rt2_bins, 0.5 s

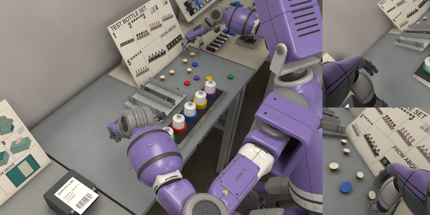R 632 -369 38, 0 1 -100, 87 50 0, 42, tips 15 18 124, 24 76 125, 6 75 125, -10 40 67. L 451 346 152, 0 0 -100, -96 27 0, 80, tips 15 1 124, 24 -94 126, 6 -94 125, -10 -40 66. Base. Camera -17 792 922, 42 -58 -70, -81 -58 -1

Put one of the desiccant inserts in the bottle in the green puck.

0 128 128 115 126 129 128 201 128 138 128 128 119 128 128 118 128 128 128 128 128 128 128 128 128 128 45 128 128 128 128 128 128 128 128 128 128 128 128 128 128 128
